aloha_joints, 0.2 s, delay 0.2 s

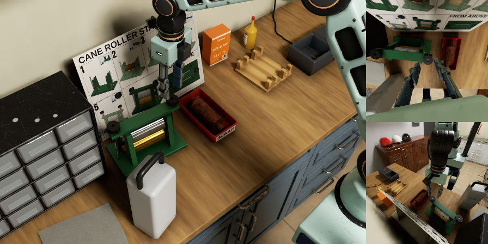R joints 9 40 27 82 -19 62 10, 593 80 1046, 1 0 -100, 19 -98 0, 45. Torso joints 430. Base. Camera -9 615 1876, 45 -44 -77, -68 -73 1
[0.161, 0.700, 0.464, 1.437, -0.330, 1.076, 0.171, 0.33, 0.430, 0.000, 0.000, 0.000]

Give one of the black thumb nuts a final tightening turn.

[0.174, 0.744, 0.474, 1.464, -0.373, 1.024, 0.186, 0.33, 0.430, 0.000, 0.000, 0.000]
